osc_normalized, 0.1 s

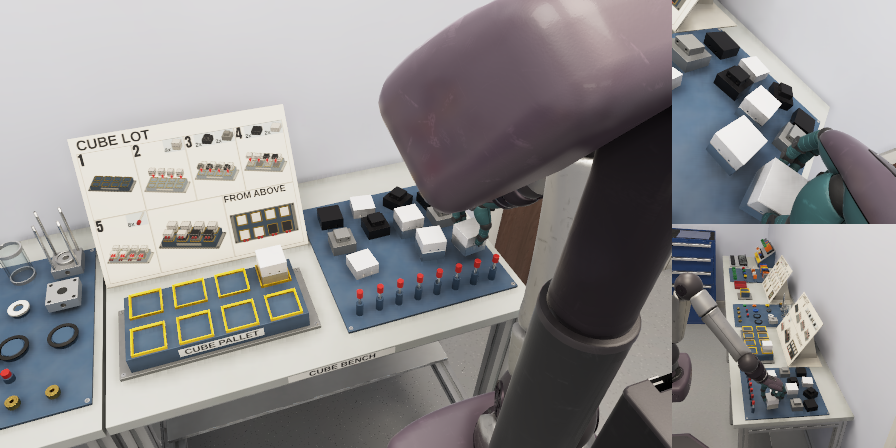R 501 -158 871, 0 0 -100, 99 12 0, 45, tips 15 17 124, 24 77 126, 6 77 125, -10 42 57, -22 41 51. Base. Camera -199 336 1602, 72 -22 -65, -31 -95 -2

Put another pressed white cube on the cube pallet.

[0.005, 0.075, 0.095, 0.000, 0.000, 0.000, 0.38, 0.000, 0.000, 0.000, 0.000, 0.000, 0.000, 0.000, 0.000, 0.000, 0.000, 0.000, 0.000, 0.000, 0.000, 0.000, 0.000, 0.000, 0.000]
